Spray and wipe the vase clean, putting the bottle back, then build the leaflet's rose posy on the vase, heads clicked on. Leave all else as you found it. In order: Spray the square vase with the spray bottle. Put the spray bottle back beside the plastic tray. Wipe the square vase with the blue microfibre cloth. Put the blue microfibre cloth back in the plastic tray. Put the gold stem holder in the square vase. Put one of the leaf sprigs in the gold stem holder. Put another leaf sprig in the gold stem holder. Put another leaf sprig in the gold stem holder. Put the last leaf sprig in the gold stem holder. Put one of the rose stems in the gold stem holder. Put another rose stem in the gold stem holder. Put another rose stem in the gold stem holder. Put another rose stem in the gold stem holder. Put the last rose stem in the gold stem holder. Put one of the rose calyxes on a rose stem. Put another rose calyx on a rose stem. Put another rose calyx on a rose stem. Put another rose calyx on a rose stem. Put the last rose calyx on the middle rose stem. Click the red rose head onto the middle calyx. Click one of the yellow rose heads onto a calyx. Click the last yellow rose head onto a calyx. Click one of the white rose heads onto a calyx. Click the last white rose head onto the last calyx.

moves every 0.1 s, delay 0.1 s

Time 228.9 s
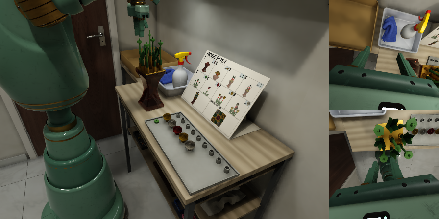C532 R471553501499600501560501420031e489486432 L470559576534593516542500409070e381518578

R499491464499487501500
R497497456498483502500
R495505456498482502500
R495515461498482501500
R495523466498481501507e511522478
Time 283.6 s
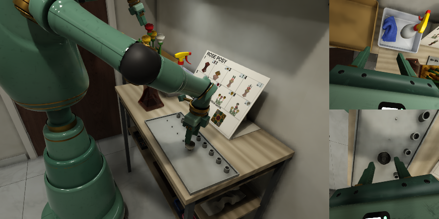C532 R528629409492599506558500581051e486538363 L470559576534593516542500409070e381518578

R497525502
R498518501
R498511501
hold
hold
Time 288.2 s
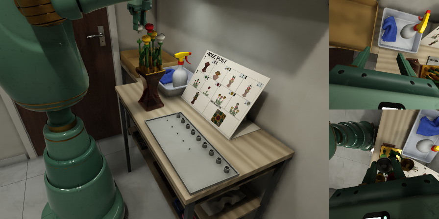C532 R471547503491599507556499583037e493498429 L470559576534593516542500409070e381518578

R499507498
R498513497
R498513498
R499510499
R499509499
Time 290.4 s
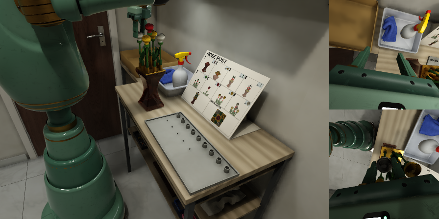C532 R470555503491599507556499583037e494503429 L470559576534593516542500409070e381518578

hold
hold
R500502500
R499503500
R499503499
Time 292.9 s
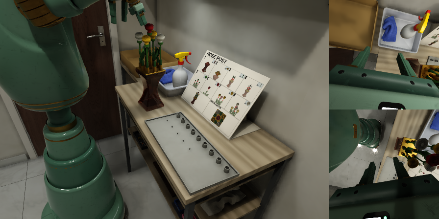C532 R454535474491599508556499583047e496486407 L470559576534593516542500409070e381518578

hold
hold
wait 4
R500499499
hold
hold
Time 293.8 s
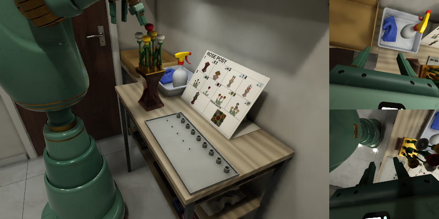C532 R454535474491599507556499583047e496485407 L470559576534593516542500409070e381518578

hold
hold
hold
hold
hold
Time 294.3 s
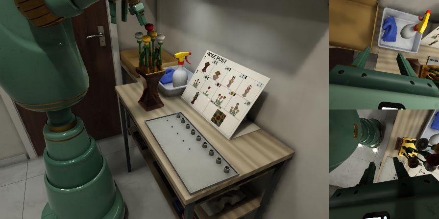C532 R454535474491599507556499583047e496485407 L470559576534593516542500409070e381518578

done
